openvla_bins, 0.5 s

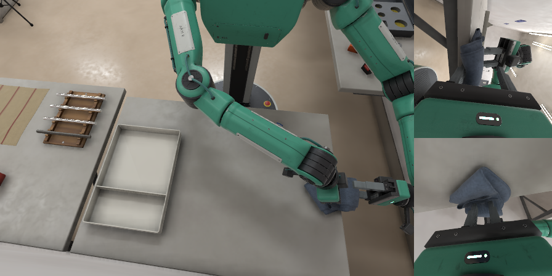R 379 159 679, 59 45 67, 15 -87 46, 25. L 421 149 672, -99 -10 13, -7 -47 -88, 70. Base. Camera 1514, -3 -47 -88

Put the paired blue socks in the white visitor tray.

128 128 128 128 128 128 59 128 130 131 127 132 126 119 128 128 128
